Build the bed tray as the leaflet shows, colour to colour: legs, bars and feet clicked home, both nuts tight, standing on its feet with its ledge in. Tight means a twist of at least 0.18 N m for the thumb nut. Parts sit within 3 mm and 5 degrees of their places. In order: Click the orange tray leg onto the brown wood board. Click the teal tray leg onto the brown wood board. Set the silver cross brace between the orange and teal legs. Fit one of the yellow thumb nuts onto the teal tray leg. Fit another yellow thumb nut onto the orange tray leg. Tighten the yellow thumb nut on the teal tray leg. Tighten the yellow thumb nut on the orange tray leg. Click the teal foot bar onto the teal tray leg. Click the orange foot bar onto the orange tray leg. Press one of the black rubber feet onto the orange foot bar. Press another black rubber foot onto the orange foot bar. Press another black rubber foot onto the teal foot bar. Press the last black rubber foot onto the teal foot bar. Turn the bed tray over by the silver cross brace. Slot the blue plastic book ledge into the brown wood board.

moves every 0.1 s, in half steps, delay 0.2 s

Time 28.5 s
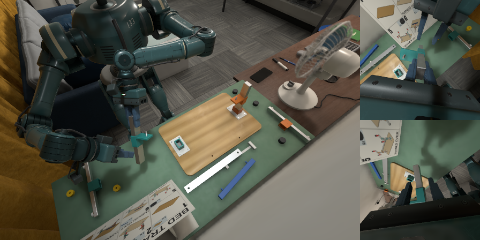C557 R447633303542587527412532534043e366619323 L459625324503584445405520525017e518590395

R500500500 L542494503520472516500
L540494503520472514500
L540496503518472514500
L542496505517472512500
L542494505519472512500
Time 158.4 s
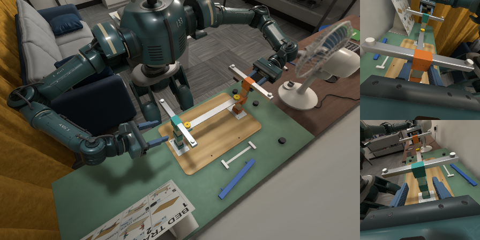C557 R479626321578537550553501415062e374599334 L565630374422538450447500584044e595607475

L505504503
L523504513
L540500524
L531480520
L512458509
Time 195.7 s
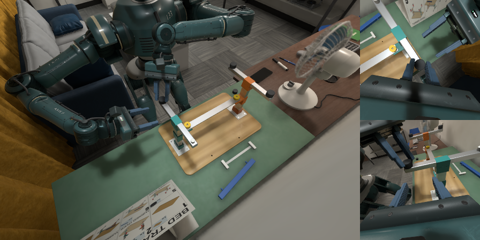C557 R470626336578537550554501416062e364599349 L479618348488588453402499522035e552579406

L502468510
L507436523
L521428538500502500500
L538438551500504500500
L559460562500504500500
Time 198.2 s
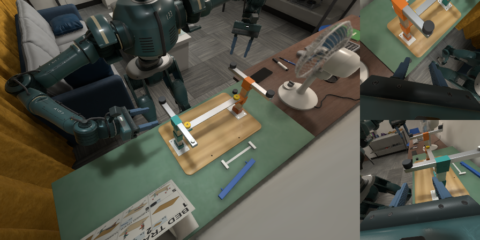C557 R470626336578537550554501416062e364599349 L566626418478586455409499542052e572589518

L524602488500504498500
L507602476
L495598468500502500500
L492568475
L495536485
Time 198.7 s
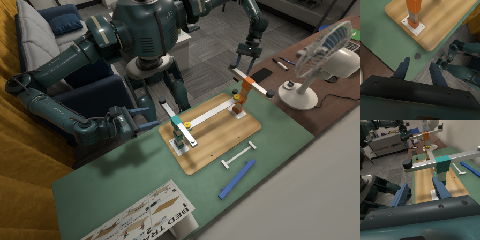C557 R470626336578537550554501416062e364599349 L573654416477587456411500545052e576593512

L496514493
hold
L500500500
hold
hold
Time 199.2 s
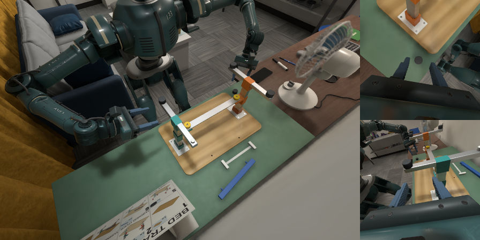C557 R470626336578537550554501416062e364599349 L572661413477587455411500545052e577594510

hold
L499524496
L498546492
L498550490
L498542490
L496534491
L496528491
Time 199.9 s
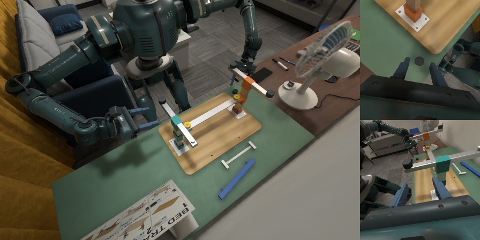C557 R470626336578537550554501416062e364599349 L572671411477587456411500546052e579597506

L499514494
hold
hold
L498500500500500500460
L500502500500500500460
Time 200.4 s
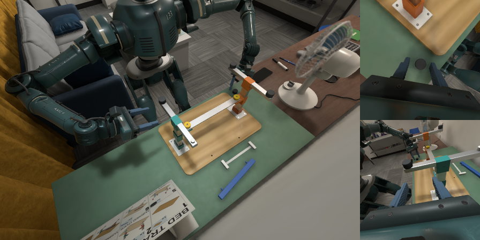C557 R470626336578537550554501416062e364599349 L571675410477587455411500545052e580599504

L500502500500500500460
L500500500500500500463
hold
hold
hold
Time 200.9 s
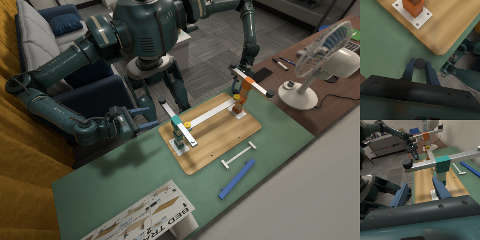C557 R470626336578537550554501416062e364599349 L571675410477587455411500545027e580599504

hold
L500468502
L501434504
L503414512
L504410520
L508404525502498500500
L506400525502496500500
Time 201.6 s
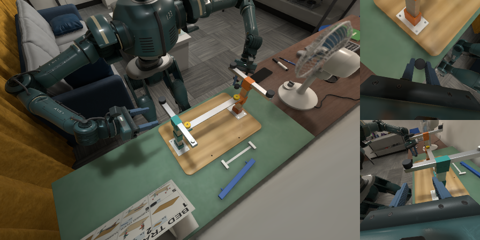C557 R470626336578537550554501416062e364599349 L572660412478587455411500545027e577594510

L501396520500496500500
L495396513500496500500
L488398501500494500500
L479398488500492500500
L470404474502492502500
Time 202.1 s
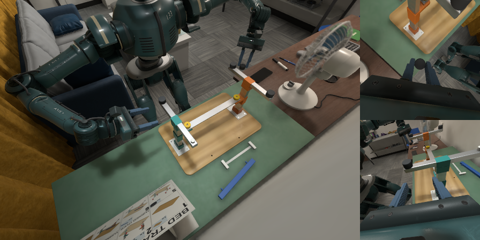C557 R470626336578537550554501416062e364599349 L572632417480587455409501542027e573590516

L463408461502492502500
Re500500498 L458418450500490500500e546504412
L452428441500488500500e541494402
L448438432500488500500
L444446425500488500500
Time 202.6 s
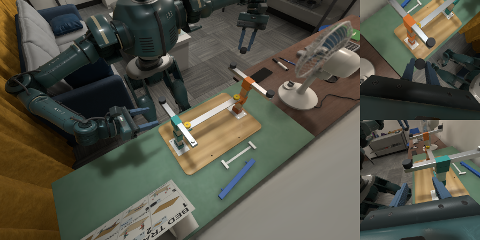C557 R470626336578537550554501416062e364599349 L562607408484587454406500533027e583591496

L441454421500490500500
L441462419500490498500
L440470417498488500500
L442476415498488500500
L441480413498490500500
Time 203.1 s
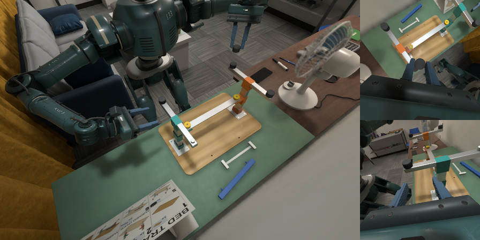C557 R470626336578537550554501416062e364599349 L547594386489588453403500523027e587584462

L441484411498490500500e468466405
L441492411498490500500
L443496410498490498500
L445502410498490498500
L446506408498490500500
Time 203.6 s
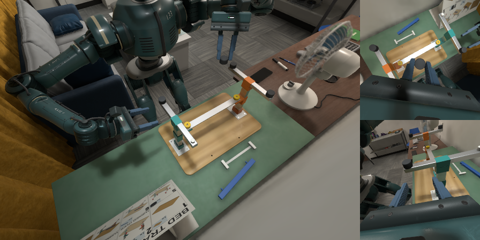C557 R470626336578537550554501416062e364599349 L529590360494588452401500512027e577576435

L446512408498490500500
L448518407496490501500
L451524409496490501500
L455530410498492500500
L459542411498492500500
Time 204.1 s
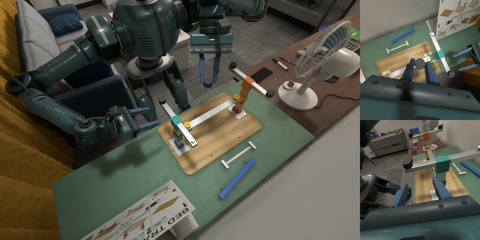C557 R470626336578537550554501416062e364599349 L516593337498587451400500503027e560573414

L466552415496492501500
L478562431496494501500
L488568447498496500500
L498552472
L502528491
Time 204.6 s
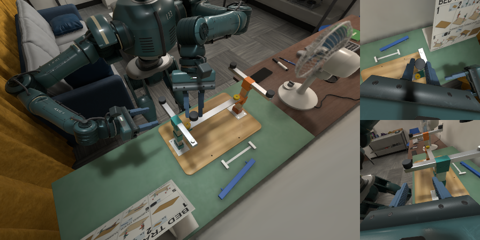C557 R470626336578537550554501416062e364599349 L506607316502587451400500496027e545578402

L502510500
hold
hold
hold
hold
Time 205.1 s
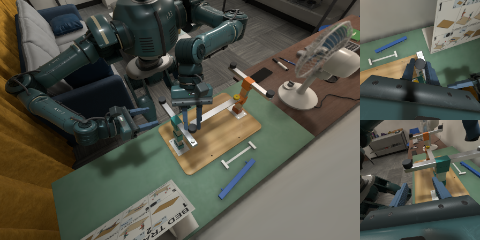C557 R470626336578537550554501416062e364599349 L506612313502587450400500496027e545580402

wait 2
L502508481
L502514465502500500500
L498518466
L499516478500500500500
L502510489
hold
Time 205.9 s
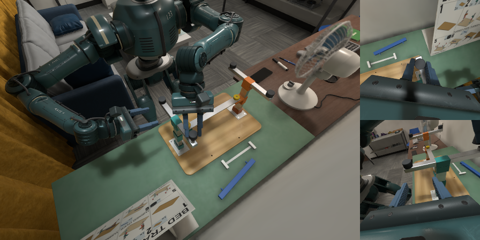C557 R470626336578537550554501416062e364599349 L506615307502587451400500496027e539582399

hold
hold
L498500500502500502500
L498504500
L498508500
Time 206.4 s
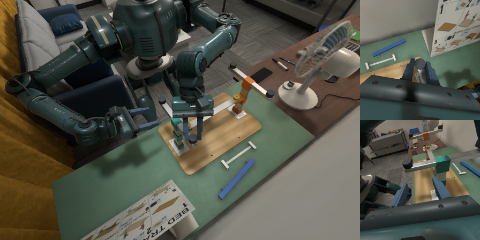C557 R470626336578537550554501416062e364599349 L506616307502588452400500496027e539582399

L500512500
L500510500
hold
hold
L500502498
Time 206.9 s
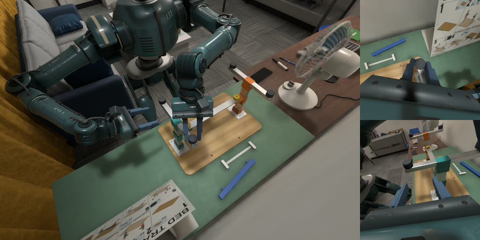C557 R470626336578537550554501416062e364599349 L506618307502587452400499496027e539583399

L502494498
L504494499
L503496503
L501498504
L499500504
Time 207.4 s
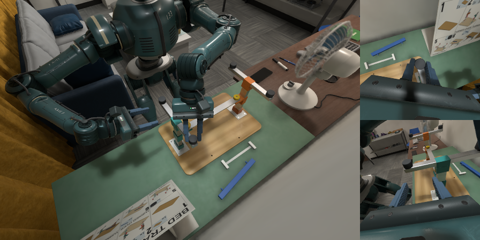C557 R470626336578537550554501416062e364599349 L506618307501588452400499496027e539583399

L497500505
L495500503
L494500501
L494500499
L495500497
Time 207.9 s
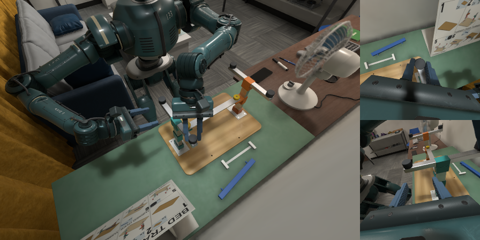C557 R470626336578537550554501416062e364599349 L506617307502587452400500495027e539583399

L497500497
L499500496
L502500498
L504500499
L504500501
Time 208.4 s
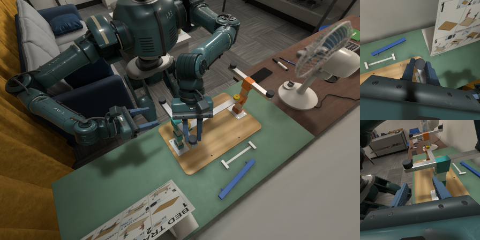C557 R470626336578537550554501416062e364599349 L506617306501588452400499496027e538583398

L500502502
L498502502
L496502501
hold
hold
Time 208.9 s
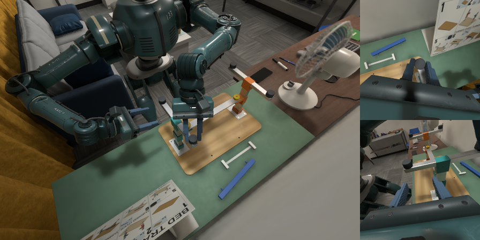C557 R470626336578537550554501416062e364599349 L506618307502588452400499496027e539583399

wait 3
L498500502
hold
hold
L498508502
L498514500
L498518500
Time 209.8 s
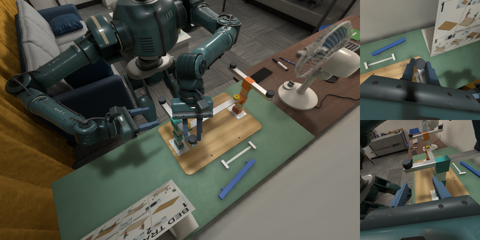C557 R470626336578537550554501416062e364599349 L506618307502587452400500496027e539583399

L497518503
hold
hold
L497518503
hold
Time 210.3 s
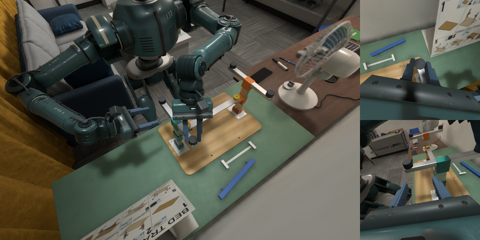C557 R470626336578537550554501416062e364599349 L506619307502587450400500496027e540584399

hold
L497506503
L497498503
L497496503
hold
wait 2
